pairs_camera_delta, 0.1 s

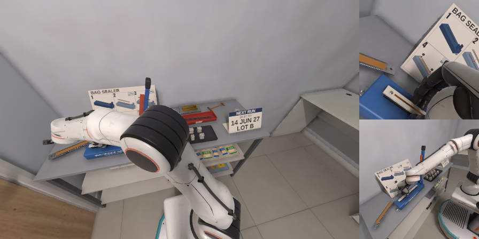R -439 136 700, 4 71 70, -22 -68 70, 15, tips 21 49 176, 34 85 178, 9 85 178, -14 60 80, -31 59 72. Base. Camera 1462, 0 -72 -69

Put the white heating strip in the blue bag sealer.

position x=-1 y=+4 z=+0 rotation rx=+0.0 ry=+0.0 rz=+0.0 grip=-15 thumb thumb_x=+1 thumb_y=+15 thumb_z=-5 index index_x=-1 index_y=-6 index_z=-2 middle middle_x=+0 middle_y=-7 middle_z=-3 ring ring_x=+0 ring_y=+0 ring_z=+0 little little_x=+1 little_y=+0 little_z=+0 | base forward=+0 left=+0 turn_left=+0.0
